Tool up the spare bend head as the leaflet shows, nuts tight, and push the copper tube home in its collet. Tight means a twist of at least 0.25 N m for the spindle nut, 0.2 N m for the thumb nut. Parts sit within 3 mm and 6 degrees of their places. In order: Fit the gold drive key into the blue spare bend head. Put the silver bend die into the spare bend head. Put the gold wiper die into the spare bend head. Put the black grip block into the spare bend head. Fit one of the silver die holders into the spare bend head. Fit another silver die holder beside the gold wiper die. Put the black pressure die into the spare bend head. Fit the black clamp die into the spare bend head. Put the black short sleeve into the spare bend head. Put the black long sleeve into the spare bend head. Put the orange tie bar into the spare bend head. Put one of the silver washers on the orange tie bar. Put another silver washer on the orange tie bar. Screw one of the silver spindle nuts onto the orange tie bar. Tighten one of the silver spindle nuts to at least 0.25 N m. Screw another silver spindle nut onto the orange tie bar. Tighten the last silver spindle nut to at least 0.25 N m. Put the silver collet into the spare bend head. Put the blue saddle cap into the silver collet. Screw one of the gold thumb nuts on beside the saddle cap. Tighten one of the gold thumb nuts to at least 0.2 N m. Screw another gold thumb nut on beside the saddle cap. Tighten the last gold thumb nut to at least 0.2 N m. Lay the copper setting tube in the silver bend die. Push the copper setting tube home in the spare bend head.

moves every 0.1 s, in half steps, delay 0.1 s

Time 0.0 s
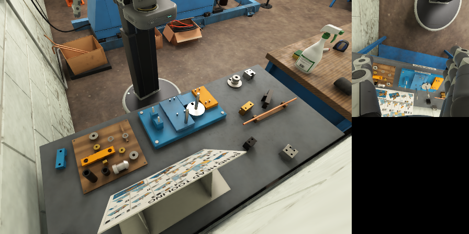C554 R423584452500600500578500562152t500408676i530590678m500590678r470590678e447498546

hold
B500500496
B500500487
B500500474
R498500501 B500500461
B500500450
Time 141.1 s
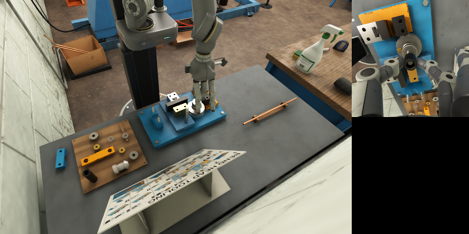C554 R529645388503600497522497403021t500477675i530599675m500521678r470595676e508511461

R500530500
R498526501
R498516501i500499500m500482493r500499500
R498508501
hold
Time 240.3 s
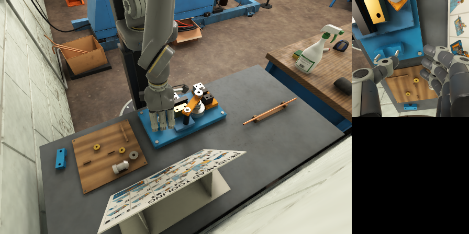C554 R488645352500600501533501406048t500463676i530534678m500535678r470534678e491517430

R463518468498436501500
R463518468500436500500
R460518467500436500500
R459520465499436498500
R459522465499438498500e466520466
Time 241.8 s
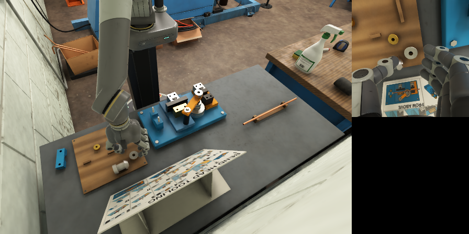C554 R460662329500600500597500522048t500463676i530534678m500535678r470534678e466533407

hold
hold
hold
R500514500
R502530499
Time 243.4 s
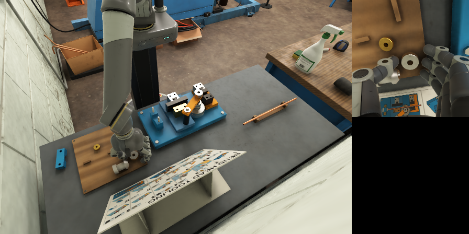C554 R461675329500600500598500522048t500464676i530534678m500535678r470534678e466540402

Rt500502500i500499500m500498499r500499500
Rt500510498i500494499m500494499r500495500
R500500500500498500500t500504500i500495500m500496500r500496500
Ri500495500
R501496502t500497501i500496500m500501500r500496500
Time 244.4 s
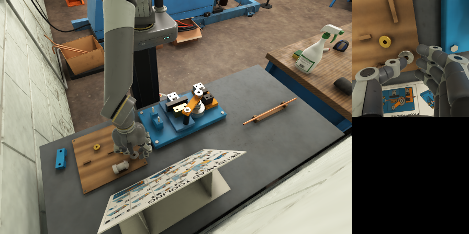C554 R466666332500600499597501525005t500489669i530516675m500518675r470517674e469532408

R475526484t500492505i500504503m500503503r500503503
Rt500499502i500500501m500498501r500499501
Rt500514494i500492497m500491497r500491497
Rr500492497
Rt500489504i500506502m500505502r500506502
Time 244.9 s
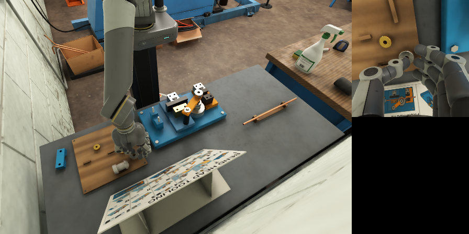C554 R463668330500600499597500524000t500493669i530513675m500514675r470513675e467535405

Rt500482506i500510503m500510503r500511503
Rt500483506
hold
Rt500494502i500504501m500504501r500504501
R495508496500502500500t500487501i500512501m500511501r500511501
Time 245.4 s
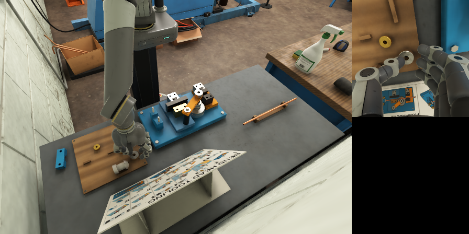C554 R463669330500600499597500524027t500474676i530524678m500524678r470525678e467535405

R493516495500504500500m500511500
R493522495i500508500r500508500
R494524497
R497522499
R500516500
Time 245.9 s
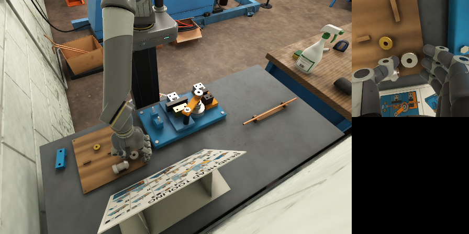C554 R461674329500600500598500522047t500464676i530534678m500534678r470534678e466539402

R500508500
R500502500
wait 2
Rt500505500i500492500m500493500r500492500
Rt500507500i500489500m500489500r500489500
Rt500506500i500494500m500494500r500495500
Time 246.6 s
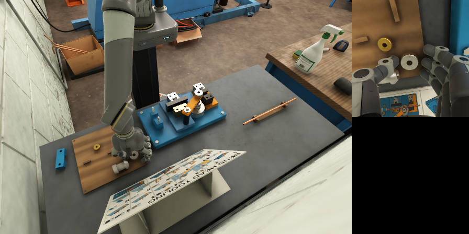C554 R461675329500600499598500522043t500465676i530531678m500531678r470531678e466540402

Rt500506500i500500499m500495500r500495500
Rt500505498i500496498m500499499r500498499
R500500500t500505498m500498499
R503486501t500506498i500494499m500495499r500497499
R507468505500498500500t500506499m500494499
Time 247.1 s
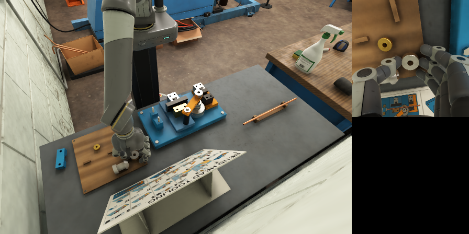C554 R461675329500600500598500522034t500471675i530526677m500528678r470524677e466539403

R523452517500496500500t500506499i500497500m500493499r500497500
R544446531501494502500t500506499i500497500m500492498
R562444544501492502500t500507498i500497500m500491498r500497500
R574444554500492500500t500508497m500490497r500497499
R577444556502490499500t500509497i500497499m500489497r500497499
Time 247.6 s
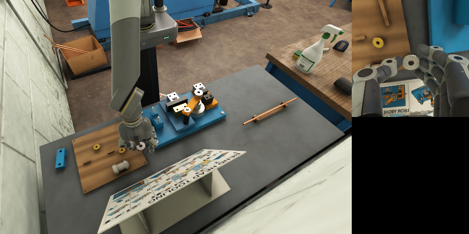C554 R472662337499600499596501527032t500472675i530521677m500528679r470520677e472526414

R581444555502488499500t500510497m500488497
R581444555503490501500m500487497r500498500
R579444555503490501500t500510497i500498499
R579442555500488500500i500498500m500486496
R578442554500488500500t500508498m500487497e524466558
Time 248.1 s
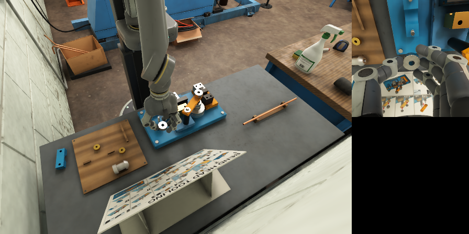C554 R495646352500600499593501537031t500474675i530518676m500529679r470518677e478513430

R577446552502490499500t500507499i500500501m500489497
R573452548503492501500t500506499i500501501r500501500
R559464539503494501500t500505499i500502501m500490497
R548480531502496499500t500503499i500502500r500502500
R528504519502496499500t500502500i500503501m500491498r500503501
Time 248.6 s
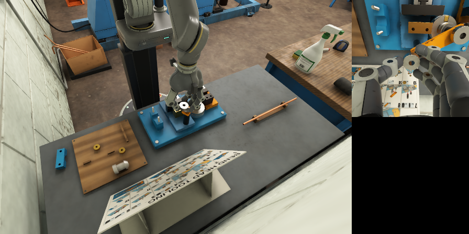C554 R514633365500600499589501545032t500473676i530519677m500529679r470518677e483508441

R511520508m500492498
R503516501m500491498
R500504500t500503499m500493498
Ri500501500
Rt500503499m500494498r500501500
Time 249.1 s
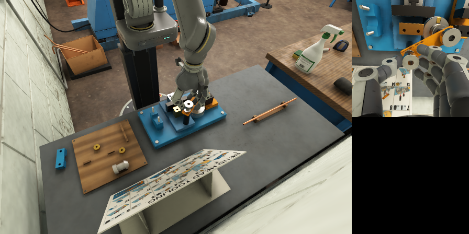C554 R517636367500600500589500546033t500471677i530521678m500527679r470520677e484509440

R499500498t500503499i500501500
R499504498
R497506499502498499500t500504499m500493498
R496508497504498498500t500505498i500499500m500492498r500499500
R498508496504500498500t500506498
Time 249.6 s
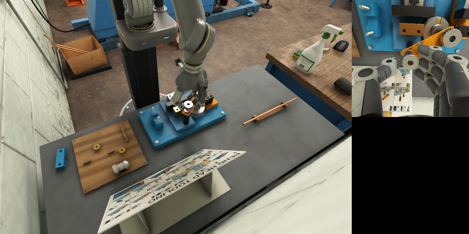C554 R516637367500600501588499547033t500471676i530522678m500527679r470521677e483510438

R499506498
R500506500r500499500
R498506501m500491498
R497506499
R499506498m500492498
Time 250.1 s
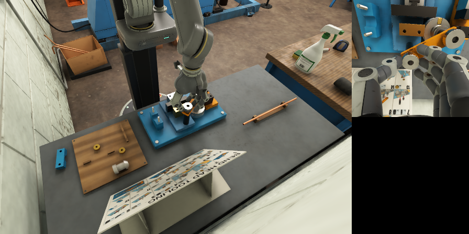C554 R516639366501600502588498547032t500472676i530521678m500527679r470520677e484510437

R500500500
hold
hold
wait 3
R499500498500502500500t500504499m500493498
R499500498498512501500t500502500m500496499
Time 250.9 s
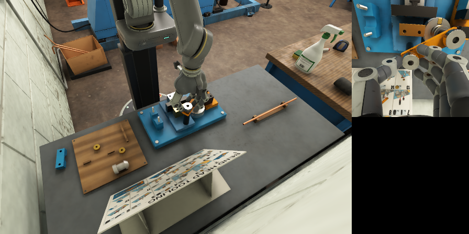C554 R516639366501600502588498547032t500472676i530521678m500527679r470520677e484510437

R500500500497528499500t500501500m500499500
R500500500497560499500m500499500
R500500500498588501500t500501500
R503502501500600500500
R503500501500604500500
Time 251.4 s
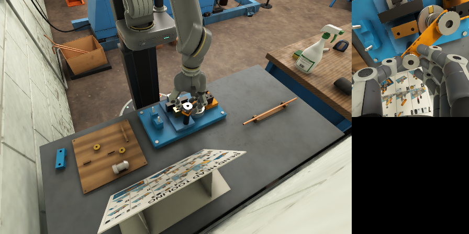C554 R516639366501600500600499494035t500471676i530521678m500529679r470520677e487510440

R501500502500604500500t500502499
R503502501500606500500m500498500
R503500501500606500500t500503499e536506517
R502500499500608500500
R502500499500608500500t500504499m500498499
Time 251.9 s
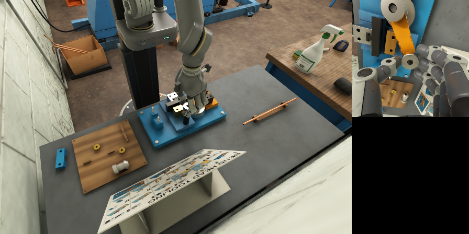C554 R516639367500600499547499412035t500470676i530521678m500528679r470520677e496511444

R502500499500608500500t500505499
R502500499500608500500m500498499
R502500499500606500500
R501500497500606500500t500506498
R501500497500608500500m500497499e547520516
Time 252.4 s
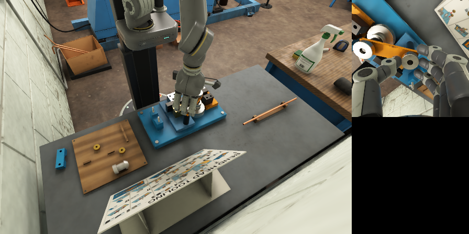C554 R517639367499600500438499421034t500470676i530521678m500528679r470520677e505514448

R499500498500608500500t500506498
R499500498500608500500t500507498
R499500498500608500500
R497500499500608500500
R497500499500606500500m500496500
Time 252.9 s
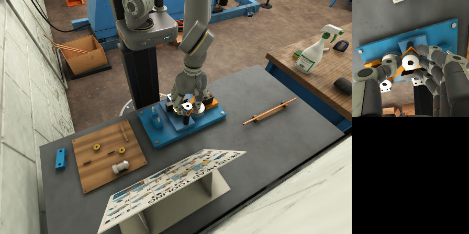C554 R517639366500600500400500504033t500471676i530521678m500528679r470520677e518521452

R497500499500606500500
R497500499500608500500
R496500502500608500500t500507498m500495499e555552518
R496502502500608500500
R498502501500608500500
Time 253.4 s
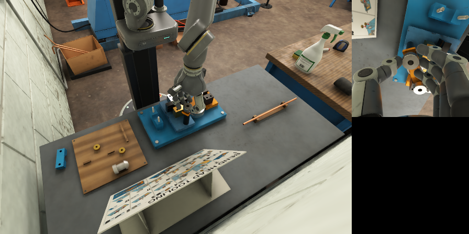C554 R517639366500600500453500588033t500472676i530521678m500528679r470520677e532534457

R498502501500606500500
R498502501500606500500
R499502503500588500500m500494498
R499502503501566502500e528548506
R499500503501538502500
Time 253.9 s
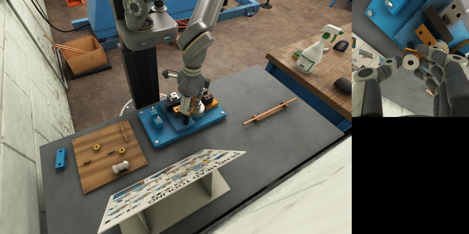C554 R516640366500600500549500587033t500472676i530521678m500528679r470520677e543549459

R501500502500512500500t500508498e510518502
hold
hold
R499500503500482500500t500505499i500503500m500496499r500503500
R499500503500462500500t500499499i500510500m500502498r500511500
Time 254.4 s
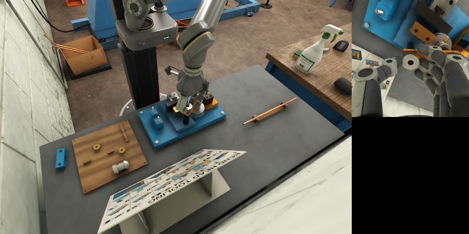C554 R516640366500600499550501587033t500472676i530521678m500528679r470520677e544550460

R499500503500432500500t500497498i500510500m500503498r500511500
R501500502502402499500t500496499m500503499
R500500500500390500500t500496499i500504500m500503500
R500500500500390500500t500497500m500502501r500502501
R498498501500392500500t500498501
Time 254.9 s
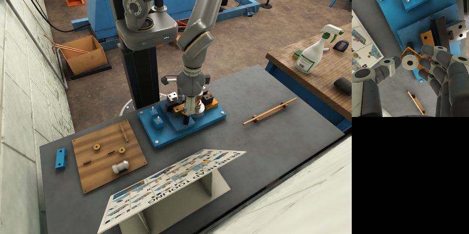C554 R516640366500600500475500597041t500467675i530532678m500531677r470531678e534536457

R499498498500392500500
R499500498500392500500
R500498500500392500500
R500498500500392500500
R499500498500394500500
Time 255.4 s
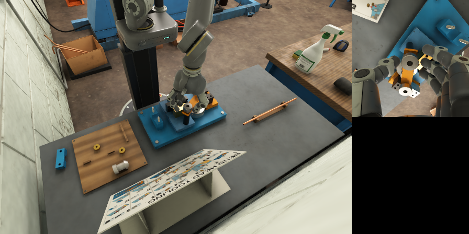C554 R517640366500600500401500515043t500465676i530532678m500532678r470532678e520522453

R499500498500392500500
R500498500500392500500
R500498500500392500500
R500500500502392499500
R500500500502394499500
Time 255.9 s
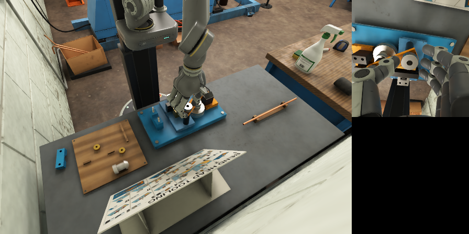C554 R517640367499600500431500428043t500465676i530532678m500532678r470532678e507515447

R501500497500394500500
R500500500500392500500e468490487
R500498500502392499500
R501498502502392499500
R500498500500392500500
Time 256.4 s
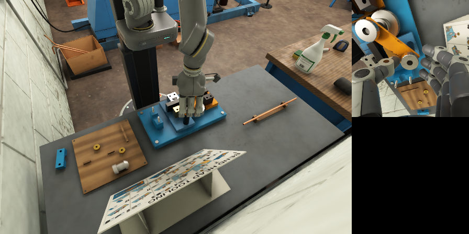C554 R517640367499600500538501408043t500465676i530532678m500532678r470532678e497512443

R500500500500392500500
R503500501502392499500
R500500500502392499500
R498500501500394500500e479496491
R501500502500394500500
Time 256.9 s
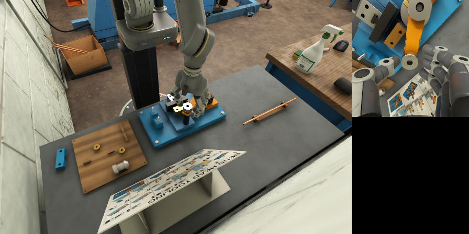C554 R516640367499600500597501478043t500465676i530532678m500532678r470532678e489510440

R501500502500396500500
R497500499500416500500
R497500499500440500500
R500500500500468500500
hold
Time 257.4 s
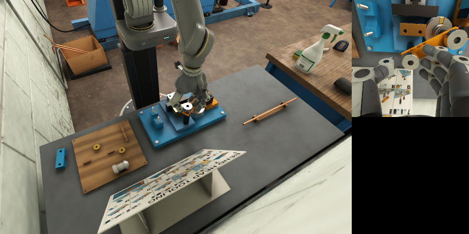C554 R516640366499600499585501553043t500465676i530532678m500532678r470532678e484510438

hold
hold
Rt500505500i500496500m500495500r500494500
R500500500500502500500
R500500500500506500500t500505500i500496500m500495500r500494499
R501500502500508500500t500505500i500496500m500495500r500496499
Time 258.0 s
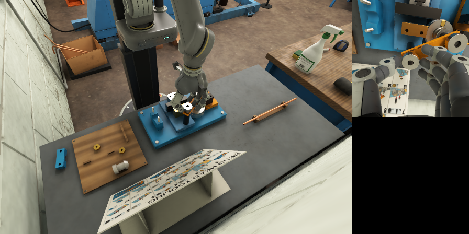C554 R516640366499600500585501553036t500469676i530529678m500529678r470527678e484510438

R500500500500510500500t500501500i500496500m500501500r500497500
R500500500500518500500t500505499i500499500m500498500r500498500
R500500500500538500500t500513496i500496499m500493498r500494499
R501500502500558500500t500521492i500492497m500488496r500491497
R503500501500580500500t500518493r500493497
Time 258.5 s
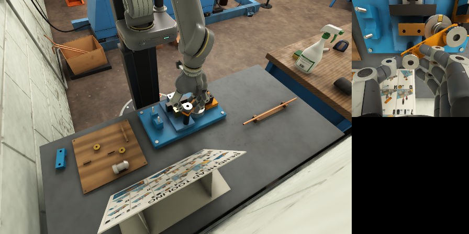C554 R516640366499600500597501525032t500473675i530523677m500529678r470520677e486510438

R504500500500598500500t500515495i500496499m500487497r500496499
R504498500500606500500t500512496m500487497r500499500e533504514
R506498499500608500500t500511497i500501501m500488498r500501501
R506500499500608500500t500510497i500502501m500489497
R504500498500608500500t500509498i500502501m500491498r500502501
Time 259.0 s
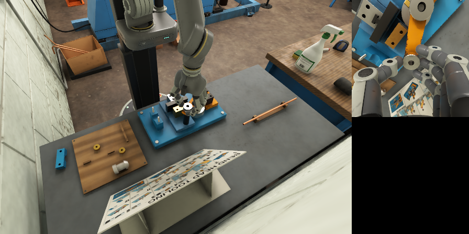C554 R516640367500600501573501432032t500473676i530520676m500528678r470517676e493511442

R503500496498610501500t500508498i500502501m500493498r500502501
R503500496498612501500i500502501r500502501
R501500497500614500500t500507498r500502501
R501500497500614500500i500502500r500502500e541514517
R501500497500612500500t500506498
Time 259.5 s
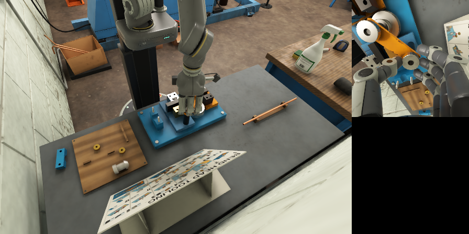C554 R517640367500600501474501404033t500472676i530522677m500528678r470519677e503514446

R501500497498612501500m500494499
R498500496498614501500
R498500496500614500500t500508497m500493498
R497500499500614500500t500510497i500499500m500492498r500499500e551528519
R497500499500614500500
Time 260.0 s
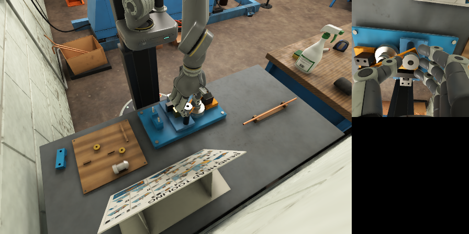C554 R517640367501600501405501469033t500472676i530523677m500528678r470520677e515519451

R497500499501614502500
R497500499501612502500i500499500
R497500499500612500500
R496500502498614501500t500509498
R496500502501614502500t500508498
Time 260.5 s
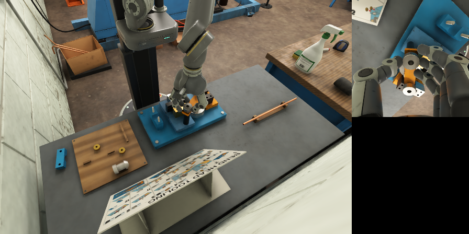C554 R517640366501600500437501578032t500472676i530522677m500528679r470519677e529530456

R498500501501612502500i500501500
R499502503500612500500t500508498m500493498r500501500
R499500503500612500500t500507498
R501500502500594500500
R501502502500570500500i500501500e531556504
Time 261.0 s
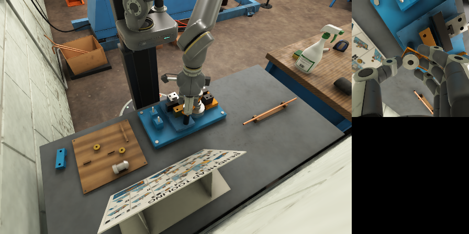C554 R516640366500600499535501594033t500472676i530523677m500528679r470520677e542546459

R499500503502540499500e523544501
hold
Rt500508498
R501500502500500500500i500499500
hold
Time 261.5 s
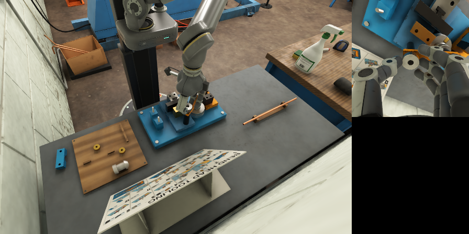C554 R516640366500600500552500586033t500472676i530523677m500528678r470520677e545552460

R501500502500498500500t500507498
R501500502500486500500t500503499m500497499
R501500502500472500500t500499500i500501500m500501500
R499500503502442499500t500498500i500503500m500502500r500502500
R499500503502410499500t500497500i500504500m500503500r500504500
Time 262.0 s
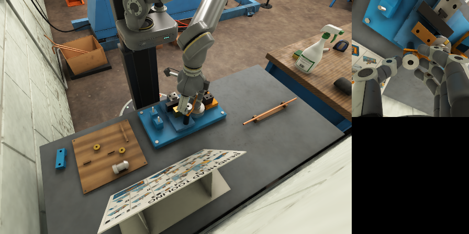C554 R516640366500600499538501593035t500470676i530523677m500529679r470520677e542548459

R500500500500396500500t500497500i500505500m500505500r500505500
R498500501498392501500t500496500i500506501m500503500r500508501
R498500501500392500500r500508501
R500498500500394500500t500498500i500504501
R499498498500394500500
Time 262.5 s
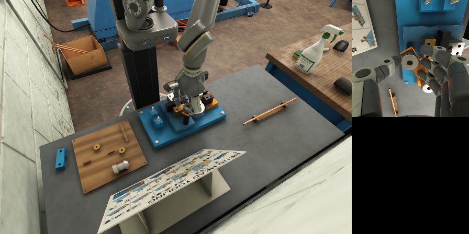C554 R517640366500600500434500575044t500465676i530530678m500533679r470530678e531532456

R500498500500394500500
R499498498499392498500r500501500
R499500498499392498500
R500500500500394500500
R500500500500394500500
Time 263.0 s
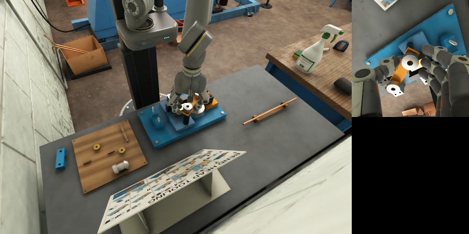C554 R517640366500600501402500480044t500465676i530532678m500533679r470532678e516520451

R500498500500396500500
R500498500500394500500m500499499
R500500500500394500500
R500500500500394500500e466486486
R500498500500394500500
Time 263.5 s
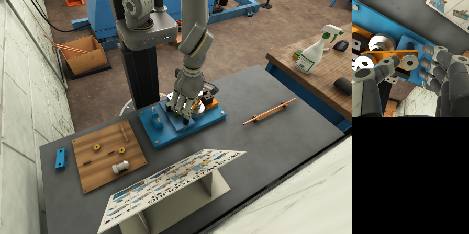C554 R517640367500600500467500405043t500465676i530532678m500532678r470532678e505514447

R500500500500394500500
R500500500502394499500
R500500500502394499500
R502498499500394500500
R501500502500394500500
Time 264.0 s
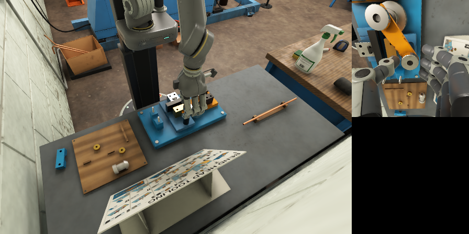C554 R517640367500600500557500418043t500465676i530532678m500531678r470532678e495511442

R501500502500394500500e477496490
R500500500500394500500
R498500501500394500500
R498500501500394500500
R500500500502410499500
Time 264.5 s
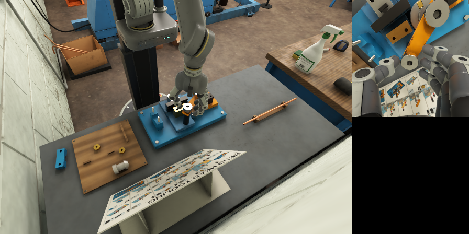C554 R516640367499600499600501507043t500465676i530532678m500532678r470532678e487510439

R500500500502434499500
R500500500500460500500
hold
hold
Rt500503499i500498500m500499500r500499500
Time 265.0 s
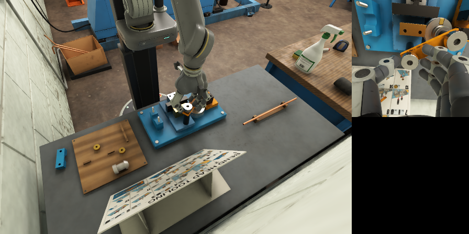C554 R516640367500600500587500549043t500465676i530532678m500532678r470532678e485510438

R500500500500504500500t500506499i500495500m500496500r500496500
R500500500500506500500
R500500500500506500500t500505500i500495500m500496500r500496500
R500500500500510500500t500499500i500496500m500496500r500496500
R500500500500518500500t500501500i500499500m500501500r500501500
